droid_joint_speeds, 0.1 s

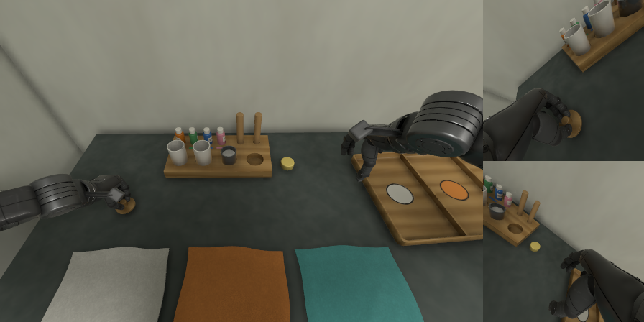R joints 89 66 -83 125 61 -74 59, 446 -243 204, 0 0 -100, 100 6 0, 66, tips 15 7 124, 23 87 126, 6 87 125, -10 40 66, -22 39 59. L joints 70 81 -97 117 36 -44 65, 413 375 30, 0 0 -100, -100 -6 0, 9, tips 15 -35 124, 24 -61 125, 6 -58 125, -10 -40 62, -21 -40 56. Torso joints 301. Base. Head 3 46. Camera 88 5 591, 67 3 -74, 5 -100 0

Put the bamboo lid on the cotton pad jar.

[0.00, 0.00, 0.00, 0.00, 0.00, 0.00, 0.00, 0.32, 0.000, 0.000, 0.000, 0.000, 0.000, 0.000, 0.000, 0.000, 0.000, 0.000, 0.000, 0.000, 0.000, 0.000, 0.000, 0.00, 0.00, 0.00, 0.00, 0.00, 0.00, 0.00, 1.00, 0.000, 0.000, 0.000, 0.000, 0.000, 0.000, 0.000, 0.000, 0.000, 0.000, 0.000, -0.014, 0.000, 0.000, 0.000, 0.000, 0.000, 0.000, 0.00, 0.00, 0.00]
